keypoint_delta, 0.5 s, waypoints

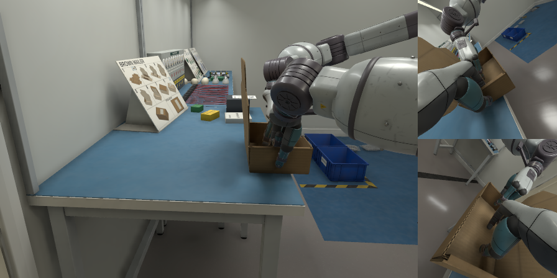R 184 309 834, -25 97 2, -10 -1 -100, 31, tips 20 23 153, 22 93 154, 9 54 87. L 182 290 684, -8 99 12, -8 11 -99, 0, tips 22 -48 151, 24 -73 153, 9 -56 77. Base. Camera 332, 0 32 95, 100 0 0

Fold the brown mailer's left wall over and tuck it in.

R498514501503501495504502504t501503500i500498500m500500501 L498525500502501499502501499t500493498i501507498m500500502
